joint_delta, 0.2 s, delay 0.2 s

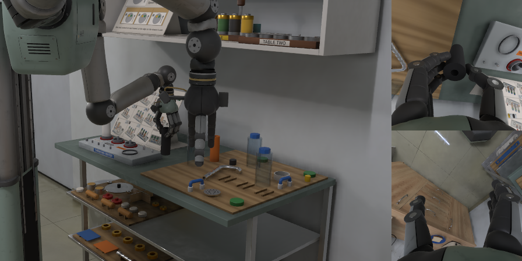R joints 116 53 -126 116 -70 7 59, 467 -301 321, 0 0 -100, 0 100 0, 126, tips 0 -75 145, 23 74 147, 0 74 147, -23 74 147. L joints 4 -4 59 111 -25 -108 -69, 304 540 153, -1 8 -100, -83 55 5, 34, tips 0 23 144, 23 -20 145, 0 -28 147, -23 -18 145. Torso joints 903. Base. Camera 492 -1334 614, -4 97 -23, 100 4 2

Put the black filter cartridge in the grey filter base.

R500499500499500500500500i500500500m500500500r500500500 L520565654467523500405485t500491497i500503499m500514497r500500500 B500500500
